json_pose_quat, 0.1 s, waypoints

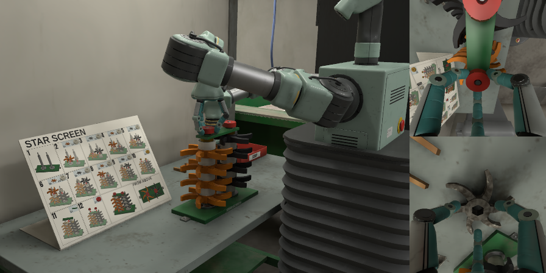R 557 -11 829, 0 0 -100, -100 -6 0, 72, tips 0 -44 147, 38 22 147, -38 22 146. L 402 231 1037, 0 0 -100, -85 -53 0, 36, tips 0 26 146, 22 -13 145, -23 -14 146. Base. Camera -349 1234 1331, 59 -77 -25, -80 -61 1
{"right": {"position": [0.557, -0.011, 0.829], "rotation": [0.002, 0.729, -0.684, -0.002], "gripper": 0.072, "thumb": [0.000, -0.044, 0.147], "index": [0.038, 0.022, 0.147], "middle": [-0.038, 0.022, 0.146]}, "left": {"position": [0.402, 0.231, 1.037], "rotation": [0.000, 0.875, -0.484, 0.000], "gripper": 0.036, "thumb": [0.000, 0.026, 0.146], "index": [0.022, -0.013, 0.145], "middle": [-0.023, -0.014, 0.146]}, "base": [0.000, 0.000, 0.000]}

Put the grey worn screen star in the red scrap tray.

{"right": {"index": [0.038, 0.021, 0.147], "middle": [-0.039, 0.023, 0.146]}, "left": {"position": [0.401, 0.233, 1.039], "rotation": [0.001, 0.683, -0.730, 0.000], "gripper": 0.022, "thumb": [0.000, 0.006, 0.137], "index": [0.000, 0.000, 0.133], "middle": [0.002, 0.003, 0.132]}}
